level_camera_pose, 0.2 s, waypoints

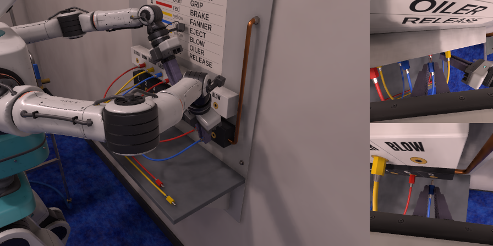R 68 551 807, 15 90 42, 58 26 -77, 14. L -8 444 906, 38 86 -34, 52 -50 -70, 14. Camera 687, 0 53 85, 100 -1 0
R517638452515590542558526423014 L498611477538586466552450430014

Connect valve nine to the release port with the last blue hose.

R517638452515590542558526423000 L498611477538586466552450430000
